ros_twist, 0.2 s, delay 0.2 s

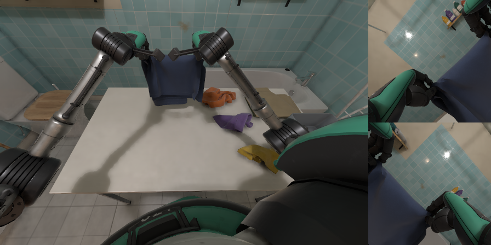R 566 -261 326, 49 -25 -83, 83 -13 53, 0, tips 14 41 123, 21 54 126, 4 53 128, -13 47 122, -27 49 109. L 632 -57 323, 54 -9 -84, -75 39 -52, 0, tips 28 -52 119, 26 -66 126, 6 -42 121, -12 -51 121, -28 -52 109. Base. Head -20 49. Camera 99 -27 563, 57 -23 -79, -34 -94 2

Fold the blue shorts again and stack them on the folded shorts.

right_twist: {linear: {x: 0.023, y: 0.009, z: 0.005}, angular: {x: 0.00, y: 0.01, z: 0.09}}
right_gripper: {position: 0.000}
right_thumb: {thumb_x: 0.000, thumb_y: 0.000, thumb_z: 0.000}
right_index: {index_x: 0.000, index_y: 0.000, index_z: 0.000}
right_middle: {middle_x: 0.000, middle_y: 0.000, middle_z: 0.000}
right_ring: {ring_x: 0.000, ring_y: 0.000, ring_z: 0.000}
right_little: {little_x: 0.000, little_y: 0.000, little_z: 0.000}
left_twist: {linear: {x: 0.010, y: 0.018, z: 0.010}, angular: {x: 0.01, y: 0.01, z: 0.04}}
left_gripper: {position: 0.000}
left_thumb: {thumb_x: 0.000, thumb_y: 0.000, thumb_z: 0.000}
left_index: {index_x: 0.000, index_y: 0.000, index_z: 0.000}
left_middle: {middle_x: 0.000, middle_y: 0.000, middle_z: 0.000}
left_ring: {ring_x: 0.000, ring_y: 0.000, ring_z: 0.000}
left_little: {little_x: 0.000, little_y: 0.000, little_z: 0.000}
cmd_vel: {linear: {x: 0.000, y: 0.000}, angular: {z: 0.00}}
head: {pan: 0.00, tilt: 0.00}
